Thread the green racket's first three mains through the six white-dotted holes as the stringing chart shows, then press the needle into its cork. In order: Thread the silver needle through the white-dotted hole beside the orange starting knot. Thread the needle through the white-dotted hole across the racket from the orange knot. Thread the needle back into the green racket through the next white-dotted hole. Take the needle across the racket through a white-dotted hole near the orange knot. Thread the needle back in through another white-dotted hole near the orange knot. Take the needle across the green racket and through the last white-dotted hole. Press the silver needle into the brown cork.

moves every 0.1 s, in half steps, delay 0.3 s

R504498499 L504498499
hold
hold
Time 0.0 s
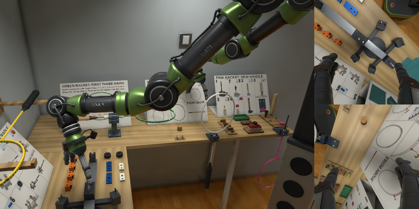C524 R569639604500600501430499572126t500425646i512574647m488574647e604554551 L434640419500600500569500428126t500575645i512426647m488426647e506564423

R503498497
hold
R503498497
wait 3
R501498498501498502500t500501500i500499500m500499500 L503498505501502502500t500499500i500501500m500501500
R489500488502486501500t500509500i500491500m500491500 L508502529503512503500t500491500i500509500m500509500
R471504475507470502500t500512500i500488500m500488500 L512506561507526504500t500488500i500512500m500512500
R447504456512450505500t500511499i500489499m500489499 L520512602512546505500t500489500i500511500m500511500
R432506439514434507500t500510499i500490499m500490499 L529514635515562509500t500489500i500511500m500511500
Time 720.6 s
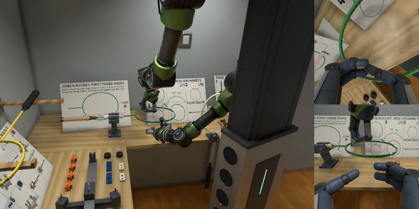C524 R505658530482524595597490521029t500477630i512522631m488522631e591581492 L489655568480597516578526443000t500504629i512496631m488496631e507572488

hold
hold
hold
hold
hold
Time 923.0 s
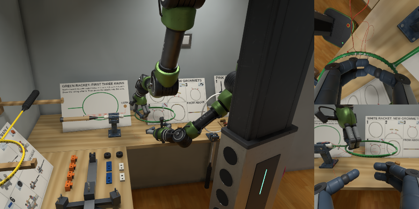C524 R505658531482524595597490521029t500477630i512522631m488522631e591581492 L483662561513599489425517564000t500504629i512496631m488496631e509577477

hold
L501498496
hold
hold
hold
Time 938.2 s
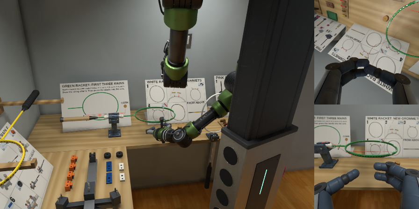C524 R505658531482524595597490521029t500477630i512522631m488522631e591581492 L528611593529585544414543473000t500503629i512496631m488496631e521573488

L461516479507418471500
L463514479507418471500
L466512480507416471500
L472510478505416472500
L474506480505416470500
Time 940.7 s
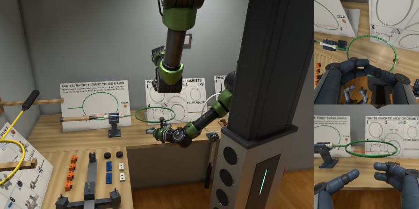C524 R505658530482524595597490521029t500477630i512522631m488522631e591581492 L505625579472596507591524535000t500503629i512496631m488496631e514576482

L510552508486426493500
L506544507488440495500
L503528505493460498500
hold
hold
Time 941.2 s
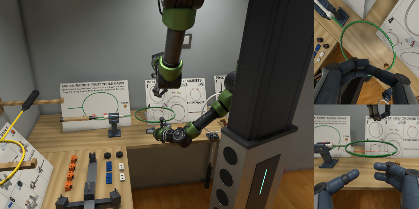C524 R505658531482524595597490521029t500477630i512522631m488522631e591581492 L506635579483597486564522574000t500503629i512496631m488496631e514573488

hold
hold
hold
L508514492
L515532486
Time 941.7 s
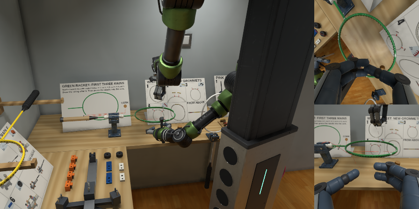C524 R505658530482524595597490521029t500477630i512522631m488522631e591581492 L507640579488597479546524585000t500503629i512496631m488496631e514571491

L523554476499498498500
L527568470
L531574469
L536574470
L534566473500500500500
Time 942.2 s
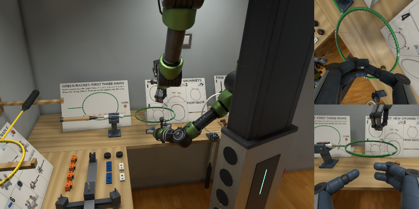C524 R505658531482524595597490521029t500477630i512522631m488522631e591581492 L509645577488597478546524586000t500503629i512496631m488496631e514572490

L531558475
L529546478
L528534480
L524522481
L521512484
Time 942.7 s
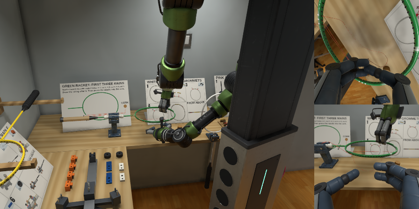C524 R505658530482524595597490521029t500477630i512522631m488522631e591581492 L515658572489597478545525586000t500503629i512496631m488496631e517573488

L515506488
hold
hold
hold
hold
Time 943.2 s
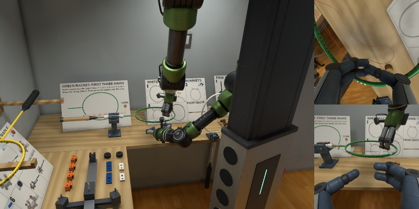C524 R505658530482524595597490521029t500477630i512522631m488522631e591581492 L519662569489597478545525586000t500503629i512496631m488496631e518574486

L504498499
hold
L506496500
hold
L504496499
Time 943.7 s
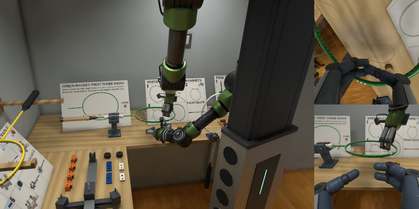C524 R505658531482524595597490521029t500477630i512522631m488522631e591581492 L519662569489597478545524586000t500503629i512496631m488496631e518574485

hold
hold
hold
L501498498
L503498497
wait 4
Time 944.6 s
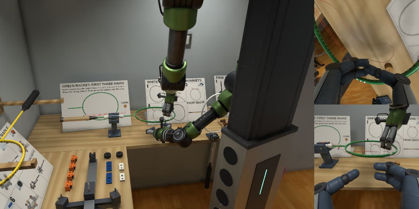C524 R505658531482524595597490521029t500477630i512522631m488522631e591581492 L520662569489597478545524586000t500503629i512496631m488496631e518574485

hold
hold
L503498497
hold
L505498497
hold
L503496497
L503498497
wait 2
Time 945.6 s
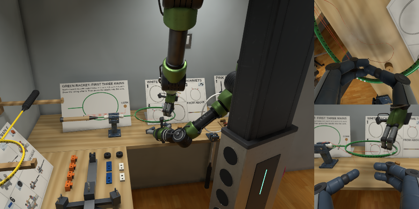C524 R505658531482524595597490521029t500477630i512522631m488522631e591581492 L521662569489597478545524586000t500503629i512496631m488496631e519574485

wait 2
L504498499
hold
L503496497
L503498497
hold
L503500497
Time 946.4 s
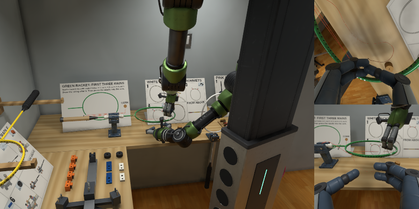C524 R505658531482524595597490521029t500477630i512522631m488522631e591581492 L521662569489597478545524586000t500503629i512496631m488496631e519575485

hold
L503498497
L503498497
hold
L505498497
L505498495
L507498494
L507498494
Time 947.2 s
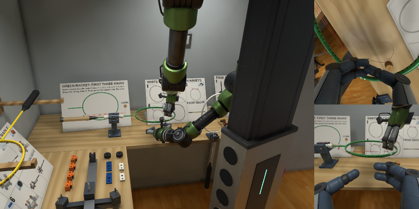C524 R505658531482524595597490521029t500477630i512522631m488522631e591581492 L522662569489597478545524586000t500503629i512496631m488496631e519575484

hold
L505498497
L500498500
L500498500
hold
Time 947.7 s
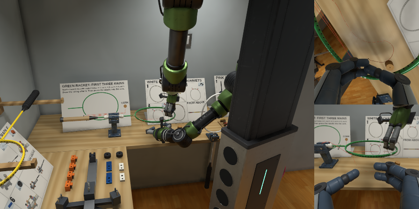C524 R505658531482524595597490521029t500477630i512522631m488522631e591581492 L523662568489597478545524586000t500503629i512496631m488496631e519575484

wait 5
L503500497
L505500497
L507500496
L507498496
L505498497
L505498495
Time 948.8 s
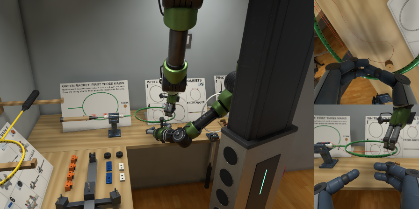C524 R505658531482524595597490521029t500477630i512522631m488522631e591581492 L523662568489597478545524586000t500503629i512496631m488496631e519575484

L505498495
hold
hold
hold
Lt500498499i500503498
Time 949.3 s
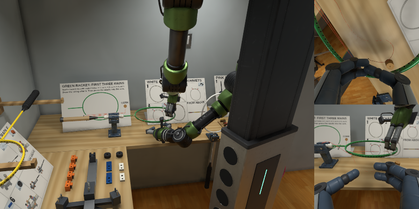C524 R505658531482524595597490521029t500477630i512522631m488522631e591581492 L524662568489597478545524586000t500503629i512496631m488496631e520575483

Lt500501500i500500499m500500499
Lt500506500i500496499m500496499
Lt500508501i500493500m500493500
Li500493500
L501496498m500494501
Li500498500m500498500
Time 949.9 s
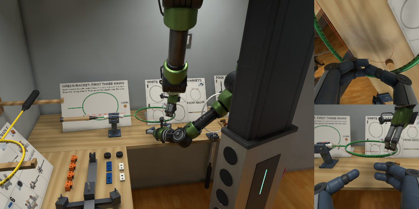C524 R505658531482524595597490521029t500477630i512522631m488522631e591581492 L524662567489597478545524586000t500507629i512495630m488495630e520575483

hold
hold
hold
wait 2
L502494499
L504488501
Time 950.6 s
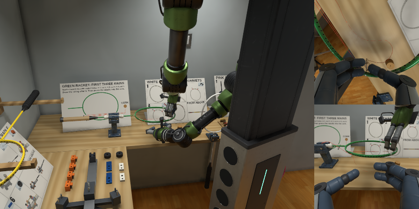C524 R505658531482524595597490521029t500477630i512522631m488522631e591581492 L524662567489597478545524586005t500512630i512489631m488489630e520575483

L502482501
L502478501
L497480505504500499500
L492484508507500496500
L485492514509500496500
L482498517511500495500
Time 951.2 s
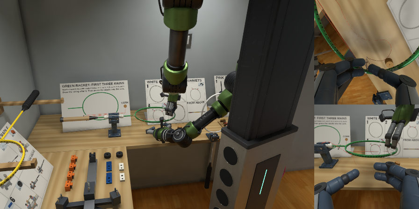C524 R505658531482524595597490521029t500477630i512522631m488522631e591581492 L524660568489597478545524586006t500512630i512489631m488489630e520576482

L482504519513502495500
L482506519513502495500
L480506520513502495500
L480504518513500495500
L480504518513500493500
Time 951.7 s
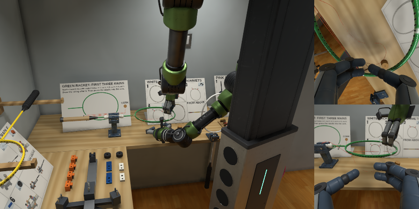C524 R505658531482524595597490521029t500477630i512522631m488522631e591581492 L521658571492599485547517587006t500512630i512489631m488489630e519576482

L479504516513500493500
L483504513513502495500
L487500512
L491500506508502498500
L497498503504500499500
